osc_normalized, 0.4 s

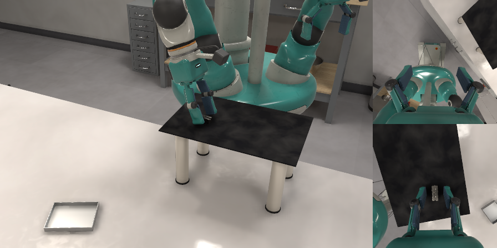R 482 -370 174, 30 22 -93, 58 -81 0, 40. L 437 -41 299, 0 0 -100, 0 -100 0, 96. Camera 1159 -648 604, -80 28 -53, 33 94 -1

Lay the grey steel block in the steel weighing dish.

[0.004, 0.007, -0.010, 0.000, 0.000, 0.000, 0.49, 0.000, 0.000, 0.000, 0.000, 0.000, 0.000, -1.00]
